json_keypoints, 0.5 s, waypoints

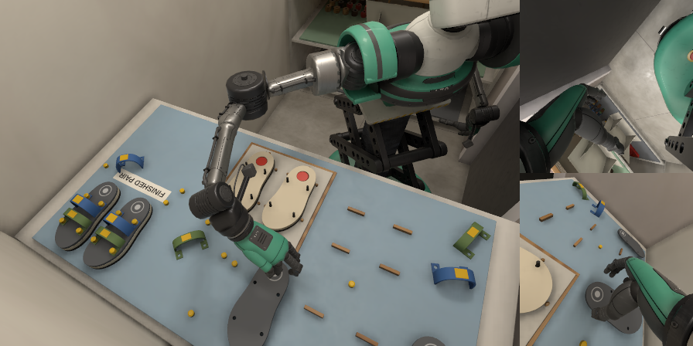R 459 -553 926, 2 -2 -100, 65 76 -1, 76, tips 15 1 125, 24 92 125, 6 92 125, -10 41 66, -22 39 59. L 12 275 603, -77 -19 -61, -26 -78 57, 96, tips 15 12 123, 21 -106 124, 4 -106 125, -13 -107 122, -28 -104 102. Base. Camera 705 -572 1596, -58 5 -81, 23 97 -10
{"right": {"points": [457.5, -550.3, 1046.0, 428.3, -589.4, 926.3, 490.7, -516.5, 925.8], "thumb": [14.9, 1.4, 124.6], "index": [23.9, 92.4, 125.4], "middle": [6.5, 92.3, 125.2], "ring": [-10.3, 40.7, 66.3], "little": [-21.7, 39.0, 59.3]}, "left": {"points": [104.1, 298.4, 675.7, -3.0, 230.0, 635.6, 26.6, 320.7, 569.7], "thumb": [15.1, 12.0, 123.1], "index": [21.1, -105.7, 124.2], "middle": [4.0, -106.2, 125.3], "ring": [-12.5, -106.9, 121.5], "little": [-28.1, -104.4, 102.2]}, "base": [0.0, 0.0, 0.000]}

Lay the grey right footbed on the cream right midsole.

{"right": {"points": [516.8, -603.1, 1025.7, 484.5, -651.8, 906.2, 561.8, -566.8, 905.9], "thumb": [14.8, -7.5, 124.6], "index": [23.9, 102.0, 125.5], "middle": [6.5, 101.7, 125.3], "ring": [-10.3, 40.7, 66.4], "little": [-21.6, 39.1, 59.3]}, "left": {"points": [104.3, 297.9, 676.6, -2.8, 229.7, 636.0, 27.0, 320.6, 570.4]}, "base": [0.0, 0.1, 0.000]}
